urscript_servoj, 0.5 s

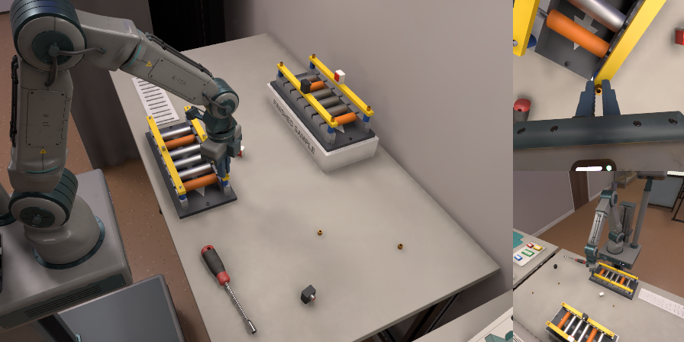R joints 19 15 20 122 -7 45 -120, 459 -5 95, 0 0 -100, 81 58 0, 9. Torso joints 480. Base. Camera 234 -697 843, 29 63 -72, 91 -41 1
servoj([0.3257, 0.2533, 0.3538, 2.1214, -0.1217, 0.7905, -2.0901])
rq_move(234)
set_torso([0.480])
set_base([0.000, 0.000, 0.0000])

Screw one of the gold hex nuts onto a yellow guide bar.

servoj([0.1671, 0.2420, 0.1728, 2.1228, -0.0543, 0.7820, -1.0981])
rq_move(255)
set_base([0.000, 0.000, -0.0004])
